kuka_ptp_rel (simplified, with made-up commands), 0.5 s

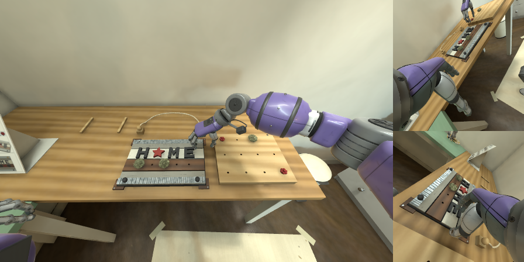R joints 95 35 -84 89 100 -56 -46, 496 -30 60, 0 0 -100, -1 100 0, 54, tips 15 12 124, 24 81 125, 6 81 125, -10 40 66. L joints -32 33 72 122 96 -83 -52, 190 458 108, 0 0 -100, -86 50 0, 93, tips 15 8 124, 21 -98 127, 4 -102 125, -12 -103 122. Torso joints 440. Base. Head 0 47. Camera 162 0 500, 69 0 -73, 0 -100 0

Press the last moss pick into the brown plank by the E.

R: PTP_REL {A1 -0.60, A2 7.20, A3 3.33, A4 -10.91, A5 9.83, A6 -7.71, A7 -19.21}
R: GRIP(54.0)
L: PTP_REL {A1 0.00, A2 0.00, A3 -0.13, A4 -0.06, A5 -0.08, A6 0.04, A7 -0.05}
L: GRIP(93.5)
